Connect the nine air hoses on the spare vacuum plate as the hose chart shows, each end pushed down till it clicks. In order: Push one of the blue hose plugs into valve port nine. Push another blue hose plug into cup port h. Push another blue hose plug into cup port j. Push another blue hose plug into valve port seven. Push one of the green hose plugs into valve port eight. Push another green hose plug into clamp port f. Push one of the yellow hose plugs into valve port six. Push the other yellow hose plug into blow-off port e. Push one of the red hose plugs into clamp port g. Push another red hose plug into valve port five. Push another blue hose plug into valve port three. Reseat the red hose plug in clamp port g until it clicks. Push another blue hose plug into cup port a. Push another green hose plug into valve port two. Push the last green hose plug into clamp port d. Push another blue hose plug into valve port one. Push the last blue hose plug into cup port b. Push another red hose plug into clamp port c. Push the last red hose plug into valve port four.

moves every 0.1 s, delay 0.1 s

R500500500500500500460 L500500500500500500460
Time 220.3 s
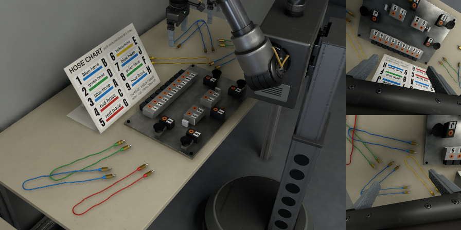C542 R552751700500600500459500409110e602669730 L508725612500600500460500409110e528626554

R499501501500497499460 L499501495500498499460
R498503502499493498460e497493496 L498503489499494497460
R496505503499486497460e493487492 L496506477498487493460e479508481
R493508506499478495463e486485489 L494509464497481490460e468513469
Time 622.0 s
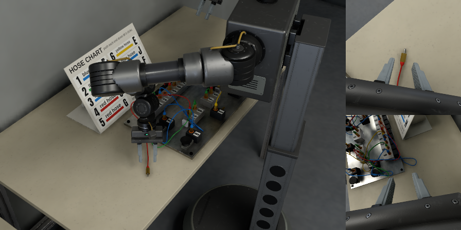C542 R537750698463582456424500565040e624683720 L482797516501594466400500496040e456693502

L500516493
L500519492500499500500
L500519494
L501515496
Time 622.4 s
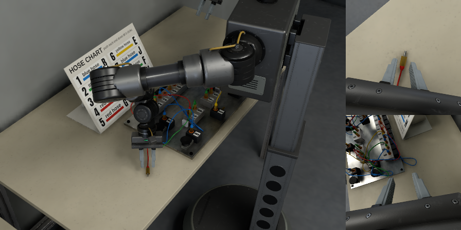C542 R537750698463582456424500565040e624683720 L482803514502594466400500495028e456697500

L500510497
hold
L500502500500499500500
hold
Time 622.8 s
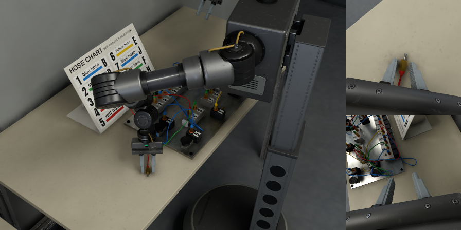C542 R537750698463582456424500565040e624683720 L482808513502594466400500495028e457701499

L500500500500500500472
hold
hold
hold
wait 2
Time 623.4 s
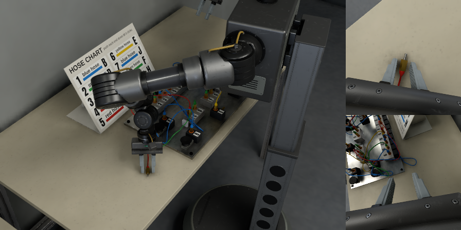C542 R537750698463582456424500565040e624683720 L482808513502594466400500494028e457701499

hold
hold
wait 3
L501495500500499500500
L502489500500496500500
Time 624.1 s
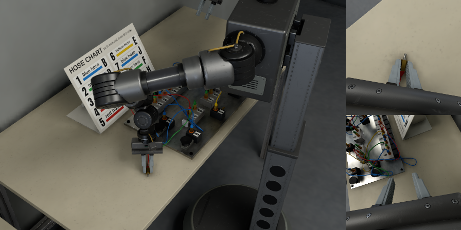C542 R537750698463582456424500565040e624683720 L482808513502594466400500494013e457701499

L506486499500489500500
L510487498500482500500
L514492498500474500500
L516497499500469500500
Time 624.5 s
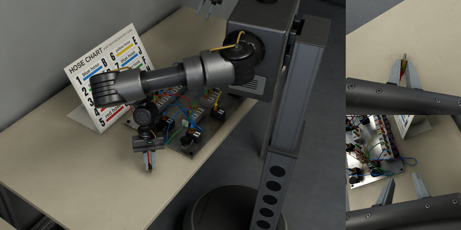C542 R537750698463582456424500565040e624683720 L484803513508594467403500477013e457698496

L517500499500466499500
L517500498500467499500
L517500498500466500500
L517501499500468500500
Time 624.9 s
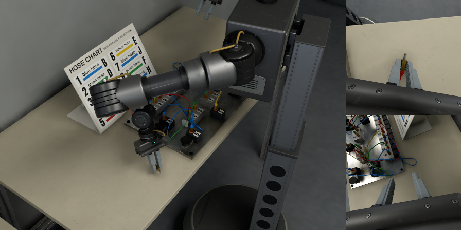C542 R537750698463582456424500565040e624683720 L491802512522594473423500436013e458699488

L514506500501471500500e511511471
L512510500501476500500e512515473
L507513500500484500500e509515484
L503513499500492500510
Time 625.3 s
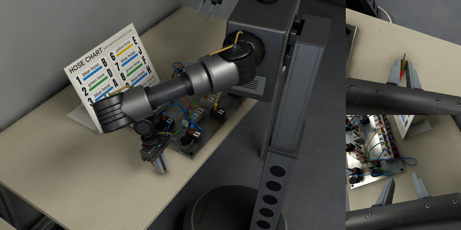C542 R537750698463582456424500565040e624683720 L497805512530594484452500413013e462703477

L501509500500497500505
hold
hold
hold
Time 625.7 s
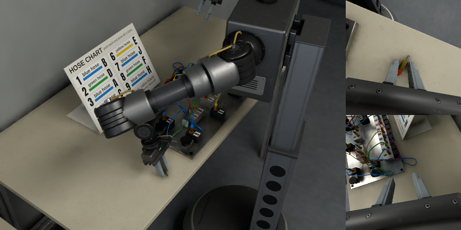C542 R537750698463582456424500565040e624683720 L497808512531594485456500410018e464706476

hold
hold
L500500500498500497500
L500499500496500492500
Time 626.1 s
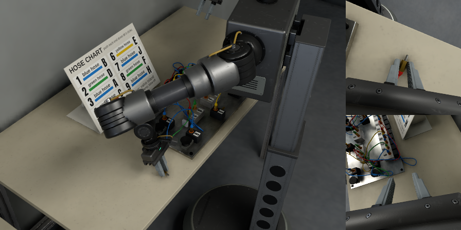C542 R537750698463582456424500565040e624683720 L497808512531594485455500410018e464706476

L500498500493500485500
L500497499490501480500
L501498500488501477500
L501498500487500475500
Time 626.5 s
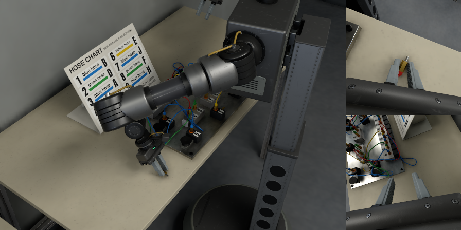C542 R537750698463582456424500565040e624683720 L497807512550583475455500411018e462707483

L501498500487499475500e497517554
L501498499488500477500e500515559
L501499500491500482500
L500499500494500488500e504510539
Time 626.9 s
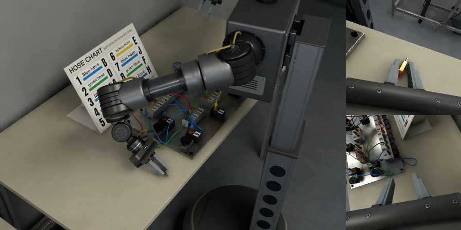C542 R537750698463582456424500565040e624683720 L497806512573557464455500411019e460714503

L500500500497500494500
hold
hold
hold
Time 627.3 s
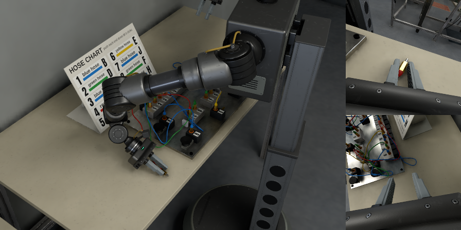C542 R537750698463582456424500565040e624683720 L497806512578550462456501410019e461716514

hold
L498501498
L496502498
L495502497
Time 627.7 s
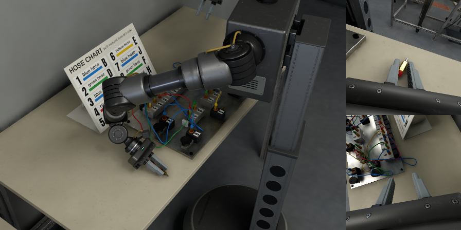C542 R537750698463582456424500565040e624683720 L497806512578550462455500410019e461716514

L495502497
L496502498
hold
hold
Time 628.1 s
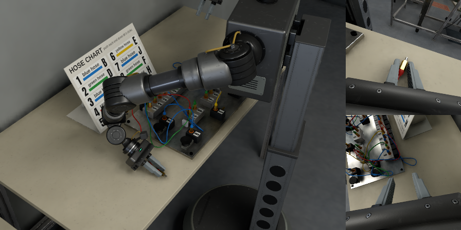C542 R537750698463582456424500565040e624683720 L495807511578550462456500410018e462717515

L500501500500500501491
L500501500500500501491
L500501500500500500491
L500501500500500500492
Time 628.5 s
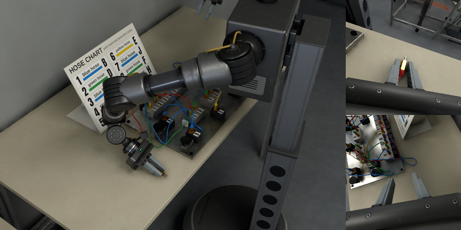C542 R537750698463582456424500565040e624683720 L495807511577550462456500410014e462717514

L500501499500500500493
L500501500500500500493
L500501499500500500493
hold
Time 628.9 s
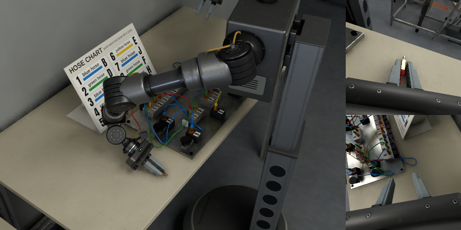C542 R537750698463582456424500565040e624683720 L495807511578550461456500410013e462717515

hold
L499492500500501501500
L498481502501502501500e492478494
L495464508502503503500e486459493
L492451513503505504500e485449494
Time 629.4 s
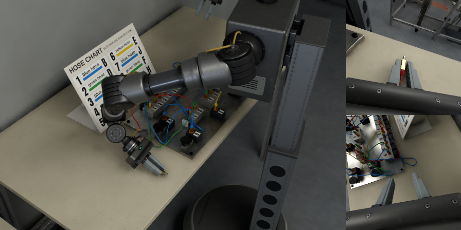C542 R537750698463582456424500565040e624683720 L495804511577551461454500411013e460714514

L487442521504509507500e487441500
L483440527505511508500e491436511
L480444534507514510500e495437520
L479450541509516511500e501441526
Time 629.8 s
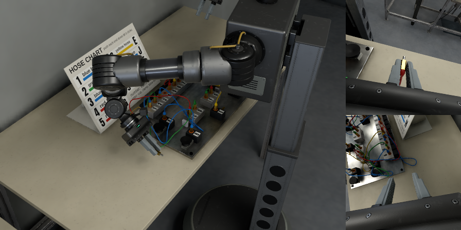C542 R537750698463582456424500565040e624683720 L490783519567560456445500416013e455691513

L478461550511519513500
L477472558513521513500
L479483565516523513500
L483491569518524513500
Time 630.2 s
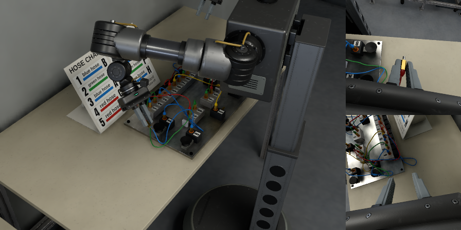C542 R537750698463582456424500565040e624683720 L481767537544576452426500433013e457671526

L487495571520524512500
L492496570521525511500e515482532
L498497569523525509500
L503497566524526507500
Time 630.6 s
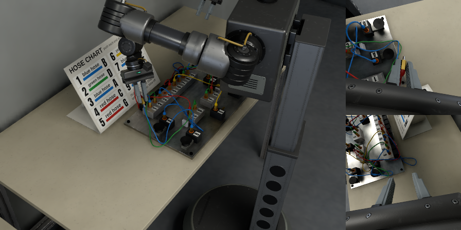C542 R537750698463582456424500565040e624683720 L476764565516592464408500461013e462663540

L508498561524525504500
L512498556524525503500
L516499551524525501500
L519499547525526499500
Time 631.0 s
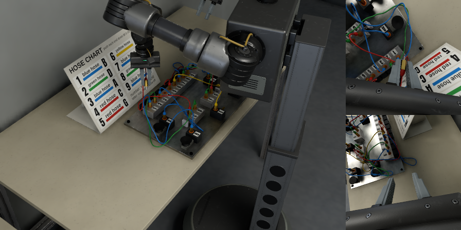C542 R537750698463582456424500565040e624683720 L479762590501600491400500495013e465660545

L521499541524526496500
L523499535524525494500
L523501530523524492500
L523505526521523491500
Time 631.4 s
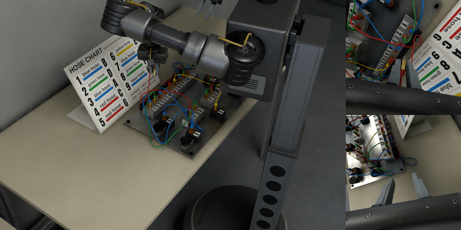C542 R537750698463582456424500565040e624683720 L487762607507597522405500530013e462665541

L519518520517520491500e491535485
L514532513512515493500
L508547506507508495500
L504554502
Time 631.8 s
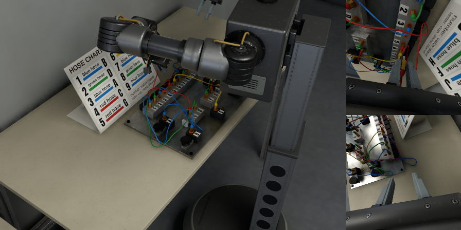C542 R537750698463582456424500565040e624683720 L494768615525588539416500555013e459678536

L501547499
L500533499
L500517499
L500506499
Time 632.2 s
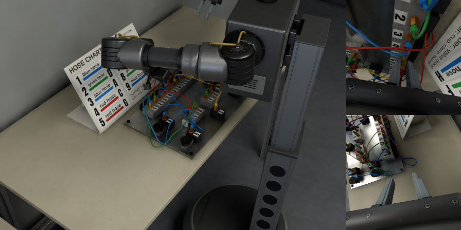C542 R537750698463582456424500565040e624683720 L495785616529587541418500557013e460693536

L500501499
hold
hold
L502502498
L504504497e500500501
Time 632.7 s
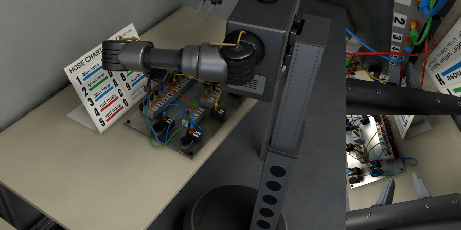C542 R537750698463582456424500565040e624683720 L495787616528587541418500557013e460695536

L505506497
L504507497
L502508499
L499508500
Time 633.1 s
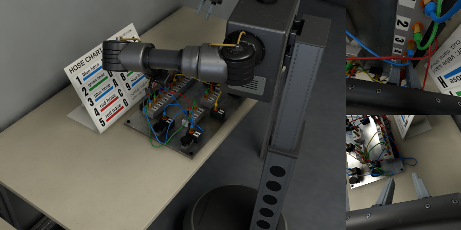C542 R537750698463582456424500565040e624683720 L497789615528587541418500557013e460695536

L495505503
L494503504
hold
L500500500
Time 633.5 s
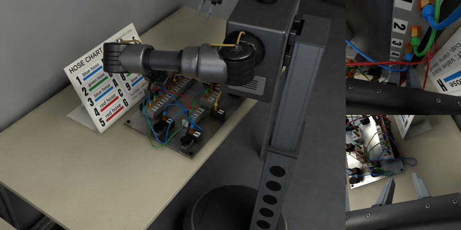C542 R537750698463582456424500565040e624683720 L496791616529587541418500557013e460697537

hold
hold
hold
hold
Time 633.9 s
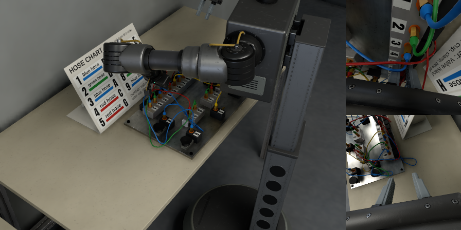C542 R537750698463582456424500565040e624683720 L496791616528587541418500557013e460697537

L500502500
L500504500
L500505499
L500506499500501500500
L501507499
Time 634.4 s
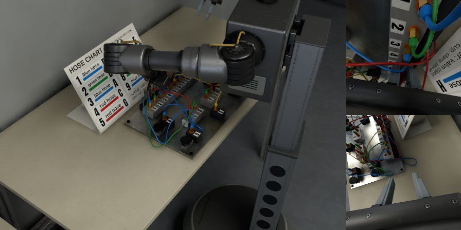C542 R537750698463582456424500565040e624683720 L495792616528586542418500557013e461698537

L501508499
L501509499
L501508499
L501509499
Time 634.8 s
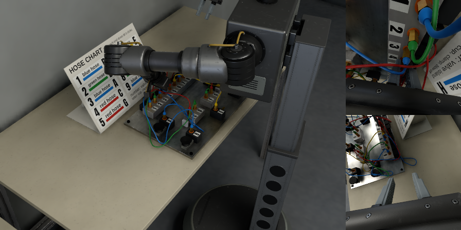C542 R537750698463582456424500565040e624683720 L495794616529586542418500557013e461699537

L501511499
L501512499
L501513499
L499500500500500500500
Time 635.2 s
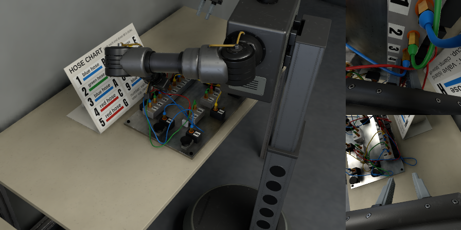C542 R537750698463582456424500565040e624683720 L495795616529586542418500557013e461701537

L500500500
L500500500499500500500
hold
hold
